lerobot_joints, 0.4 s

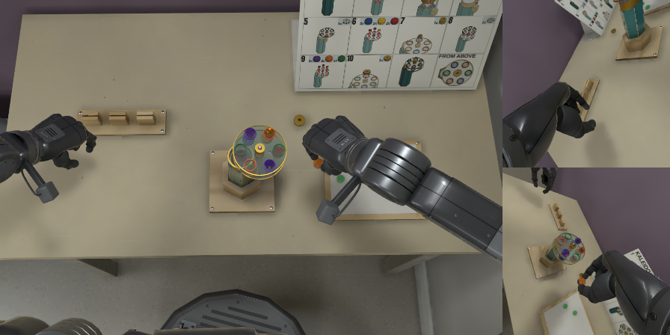R joints 120 44 -96 116 -86 57 -159, 445 -64 241, 5 -2 -100, 59 81 1, 4, tips 15 34 124, 16 61 125, 7 45 63, -11 43 56, -22 42 51. L joints 110 99 -102 124 90 -56 -2, 379 385 128, 0 1 -100, -90 44 1, 13, tips 15 -27 125, 15 -67 125, 7 -44 74, -10 -40 66, -21 -39 60. Torso joints 226. Base. Camera 139 -16 1091, 30 7 -95, 25 -97 1
{"right_j1.pos": 119.6, "right_j2.pos": 43.7, "right_j3.pos": -96.2, "right_j4.pos": 115.6, "right_j5.pos": -85.9, "right_j6.pos": 56.9, "right_j7.pos": -159.4, "right_grip.pos": 4, "right_thumb_x.pos": 15.4, "right_thumb_y.pos": 33.8, "right_thumb_z.pos": 124.2, "right_index_x.pos": 15.9, "right_index_y.pos": 60.7, "right_index_z.pos": 125.3, "right_middle_x.pos": 6.7, "right_middle_y.pos": 45.1, "right_middle_z.pos": 62.8, "right_ring_x.pos": -10.5, "right_ring_y.pos": 42.8, "right_ring_z.pos": 55.9, "right_little_x.pos": -21.7, "right_little_y.pos": 41.6, "right_little_z.pos": 50.7, "left_j1.pos": 110.1, "left_j2.pos": 99.2, "left_j3.pos": -101.6, "left_j4.pos": 123.8, "left_j5.pos": 89.9, "left_j6.pos": -56.4, "left_j7.pos": -1.9, "left_grip.pos": 13, "left_thumb_x.pos": 15.3, "left_thumb_y.pos": -27.2, "left_thumb_z.pos": 124.6, "left_index_x.pos": 15.4, "left_index_y.pos": -66.5, "left_index_z.pos": 125.1, "left_middle_x.pos": 6.6, "left_middle_y.pos": -43.8, "left_middle_z.pos": 74.2, "left_ring_x.pos": -9.8, "left_ring_y.pos": -40.0, "left_ring_z.pos": 66.1, "left_little_x.pos": -20.9, "left_little_y.pos": -38.7, "left_little_z.pos": 59.9, "t1.pos": 225.5, "forward.pos": 0.0, "left.pos": 0.0, "turn_left.pos": 0.0}

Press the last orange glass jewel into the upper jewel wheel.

{"right_j1.pos": 119.9, "right_j2.pos": 35.0, "right_j3.pos": -93.9, "right_j4.pos": 113.0, "right_j5.pos": -85.0, "right_j6.pos": 56.8, "right_j7.pos": -158.2, "right_grip.pos": 0, "right_thumb_x.pos": 16.6, "right_thumb_y.pos": 46.5, "right_thumb_z.pos": 120.1, "right_index_x.pos": 17.6, "right_index_y.pos": 49.0, "right_index_z.pos": 121.3, "right_middle_x.pos": 6.7, "right_middle_y.pos": 45.1, "right_middle_z.pos": 62.8, "right_ring_x.pos": -10.3, "right_ring_y.pos": 42.7, "right_ring_z.pos": 55.9, "right_little_x.pos": -21.3, "right_little_y.pos": 41.6, "right_little_z.pos": 50.6, "left_j1.pos": 109.9, "left_j2.pos": 99.2, "left_j3.pos": -101.9, "left_j4.pos": 123.7, "left_j5.pos": 89.7, "left_j6.pos": -56.2, "left_j7.pos": -1.9, "left_grip.pos": 13, "left_thumb_x.pos": 15.3, "left_thumb_y.pos": -27.2, "left_thumb_z.pos": 124.7, "left_index_x.pos": 15.4, "left_index_y.pos": -66.0, "left_index_z.pos": 125.0, "left_middle_x.pos": 6.6, "left_middle_y.pos": -43.9, "left_middle_z.pos": 74.3, "left_ring_x.pos": -9.8, "left_ring_y.pos": -40.1, "left_ring_z.pos": 65.8, "left_little_x.pos": -21.2, "left_little_y.pos": -39.1, "left_little_z.pos": 59.5, "t1.pos": 226.9, "forward.pos": 0.0, "left.pos": 0.0, "turn_left.pos": 0.0}
